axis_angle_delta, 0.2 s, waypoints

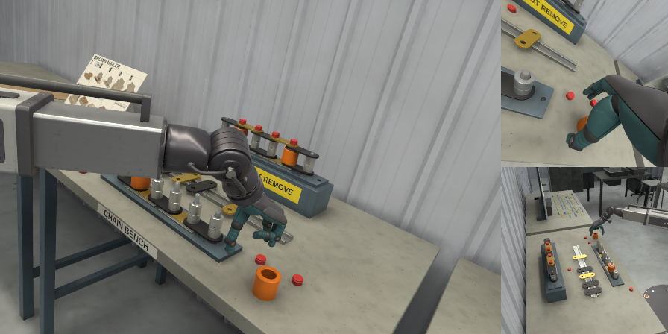R 671 -362 930, 0 1 -100, 98 -17 0, 82, tips 15 -1 122, 24 96 122, 6 96 123, -9 32 79, -18 32 70. Base. Camera 178 -720 1311, 73 59 -35, 68 -71 21

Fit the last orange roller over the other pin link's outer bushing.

position: 0.1 -4.4 -0.5; rotation: -0.92 -0.16 -0.36 0.5; gripper: 8.2; thumb: 0.0 0.1 0.0; index: 0.0 0.0 0.0; middle: 0.0 0.0 0.0; ring: 0.0 0.0 -0.1; little: 0.0 0.0 0.1
base: 0.0 0.0 0.0
